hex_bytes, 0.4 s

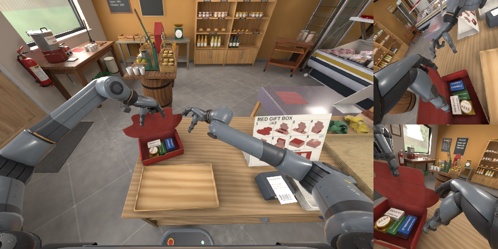R 3 482 489, -55 83 5, -26 -23 94, 92, tips 16 -8 123, 29 101 125, 6 101 124, -13 40 67. L -161 410 440, 2 100 1, -79 2 -61, 66, tips 17 13 122, 28 -96 126, 6 -44 75, -13 -40 66. Base. Head 0 46. Camera 1523, 0 72 70, 100 0 0

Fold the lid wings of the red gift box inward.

8698AA825756A876AD08080080080080080080080080080080080080078684477B7EF7EF81C4458008008008097897E4800800800800800800800800800800800
